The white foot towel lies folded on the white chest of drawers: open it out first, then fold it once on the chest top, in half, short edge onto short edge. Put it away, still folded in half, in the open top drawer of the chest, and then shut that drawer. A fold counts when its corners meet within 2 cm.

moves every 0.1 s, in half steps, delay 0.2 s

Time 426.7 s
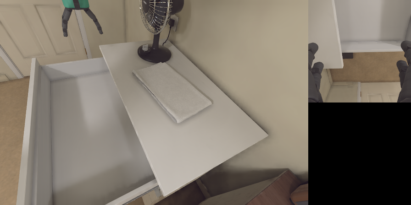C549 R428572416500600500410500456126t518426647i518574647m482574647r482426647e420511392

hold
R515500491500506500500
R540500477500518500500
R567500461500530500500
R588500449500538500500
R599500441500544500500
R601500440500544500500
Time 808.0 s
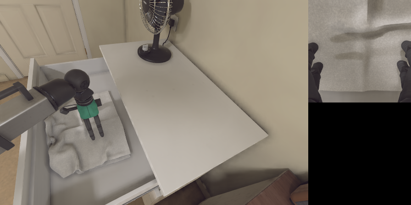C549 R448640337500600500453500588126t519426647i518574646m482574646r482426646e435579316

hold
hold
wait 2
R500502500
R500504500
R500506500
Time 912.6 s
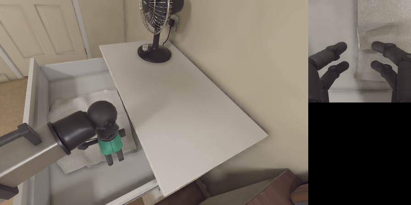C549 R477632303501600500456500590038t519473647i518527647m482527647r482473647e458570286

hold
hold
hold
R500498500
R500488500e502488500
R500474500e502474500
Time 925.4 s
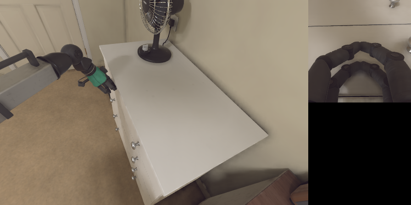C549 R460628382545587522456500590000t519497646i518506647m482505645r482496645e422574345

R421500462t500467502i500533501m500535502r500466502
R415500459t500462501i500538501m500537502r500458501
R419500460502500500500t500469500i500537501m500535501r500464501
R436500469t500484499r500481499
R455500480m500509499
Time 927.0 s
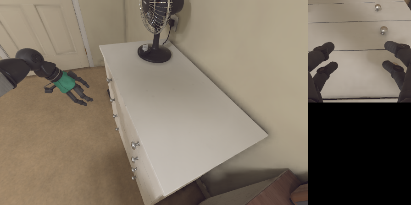C549 R432628369545586522456499590079t519453647i518547647m482548646r482453647e398574331

done
